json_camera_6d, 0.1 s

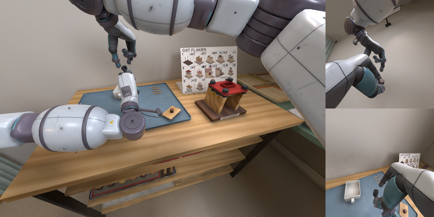R -177 -213 495, -21 67 71, 56 -51 65, 23, tips 21 28 153, 22 88 155, 9 54 93. L -147 -136 518, -16 -41 90, 28 85 44, 4, tips 22 -42 153, 24 -76 155, 9 -56 78. Camera 399, 0 -78 -62
{"right": {"position": [-0.177, -0.213, 0.495], "rotation": [-0.803, -0.531, 0.271, 0.560, -0.513, 0.651], "gripper": 0.023, "thumb": [0.021, 0.028, 0.153], "index": [0.022, 0.088, 0.155], "middle": [0.009, 0.054, 0.093]}, "left": {"position": [-0.147, -0.136, 0.518], "rotation": [0.947, -0.320, 0.019, 0.279, 0.853, 0.441], "gripper": 0.004, "thumb": [0.022, -0.042, 0.153], "index": [0.024, -0.076, 0.155], "middle": [0.009, -0.056, 0.078]}}

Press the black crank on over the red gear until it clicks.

{"right": {"position": [-0.181, -0.205, 0.503], "rotation": [-0.802, -0.532, 0.270, 0.560, -0.513, 0.651], "gripper": 0.022, "thumb": [0.021, 0.028, 0.154], "index": [0.022, 0.087, 0.155], "middle": [0.009, 0.054, 0.093]}, "left": {"position": [-0.147, -0.136, 0.518], "rotation": [0.947, -0.320, 0.019, 0.279, 0.853, 0.441], "gripper": 0.000, "thumb": [0.024, -0.056, 0.149], "index": [0.026, -0.062, 0.151], "middle": [0.009, -0.056, 0.078]}}
